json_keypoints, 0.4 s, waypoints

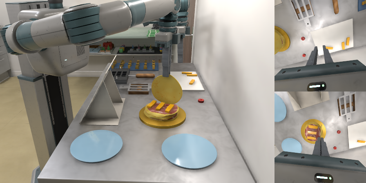R 609 -10 168, 0 0 -100, 0 100 0, 2. L 584 252 152, 6 2 -100, -26 97 0, 24. Camera 913 -831 478, -43 81 -41, 89 46 -2
{"right": {"points": [609.1, -9.9, 287.9, 609.2, -20.9, 167.9, 609.3, 1.2, 167.9]}, "left": {"points": [577.1, 250.5, 272.1, 578.1, 273.3, 152.3, 589.5, 231.2, 152.3]}}

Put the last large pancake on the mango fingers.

{"right": {"points": [609.6, -39.1, 273.2, 609.4, -48.9, 153.1, 609.5, -24.9, 153.5]}, "left": {"points": [576.9, 250.0, 272.2, 577.9, 273.0, 152.5, 589.3, 230.9, 152.4]}}
